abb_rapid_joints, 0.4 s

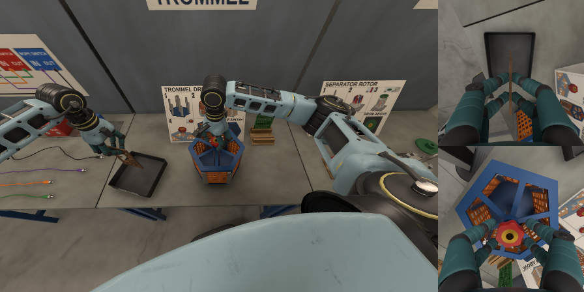R joints 67 38 -71 108 74 -100 38, 439 -121 234, 0 0 -100, 88 47 0, 45, tips 19 -31 131, 19 31 131, -19 31 131, -19 -31 131. L joints 84 48 -87 90 -94 88 8, 520 240 241, 0 0 -100, 83 -56 0, 0, tips 19 6 131, 19 -8 130, -19 -8 130, -19 6 130. Torso joints 828. Base. Camera 121 -23 695, 52 -18 -83, -33 -94 0
T_ROB_R: MoveAbsJ [66.8,38.2,-70.8,108.3,73.9,-99.6,37.8], vmax, fine, tool0;
T_ROB_R: g_MoveTo 45.5;
T_ROB_R: Set_thumb [19.1,-30.8,130.6];
T_ROB_R: Set_index [18.6,30.9,130.5];
T_ROB_R: Set_middle [-18.6,30.7,131.2];
T_ROB_R: Set_ring [-18.6,-30.6,130.8];
T_ROB_L: MoveAbsJ [83.7,48.3,-87.1,90.4,-94.2,88.0,8.0], vmax, fine, tool0;
T_ROB_L: g_MoveTo 0.0;
T_ROB_L: Set_thumb [18.6,6.0,131.0];
T_ROB_L: Set_index [18.6,-8.2,130.4];
T_ROB_L: Set_middle [-18.6,-8.1,130.5];
T_ROB_L: Set_ring [-18.6,6.1,130.1];
Set_torso [827.5];
Set_base [0.0,0.0,0.0];

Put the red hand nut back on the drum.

T_ROB_R: MoveAbsJ [70.0,39.2,-74.4,108.6,76.1,-97.3,-13.4], vmax, fine, tool0;
T_ROB_R: g_MoveTo 45.8;
T_ROB_R: Set_index [18.6,31.7,130.5];
T_ROB_R: Set_middle [-18.6,30.6,131.2];
T_ROB_R: Set_ring [-18.6,-31.4,130.8];
T_ROB_L: Set_thumb [18.6,-7.9,124.2];
T_ROB_L: Set_index [18.6,15.4,116.9];
T_ROB_L: Set_middle [-18.6,14.8,117.5];
T_ROB_L: Set_ring [-18.6,-15.0,117.9];
Set_base [0.1,0.0,0.0];
